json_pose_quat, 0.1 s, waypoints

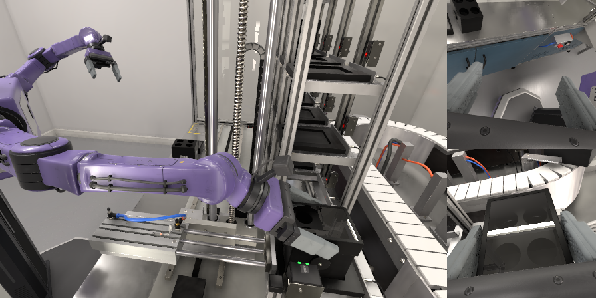R 545 -892 248, 65 -65 -41, -71 -71 0, 94. L 423 71 362, 0 -75 -67, -94 -23 26, 94. Camera 231 -1006 560, 54 69 -49, 80 -60 2
{"right": {"position": [0.545, -0.892, 0.248], "rotation": [0.210, 0.775, -0.320, 0.503], "gripper": 0.094}, "left": {"position": [0.423, 0.071, 0.362], "rotation": [0.335, 0.750, -0.521, 0.234], "gripper": 0.094}}

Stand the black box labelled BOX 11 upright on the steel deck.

{"right": {"gripper": 0.054}}
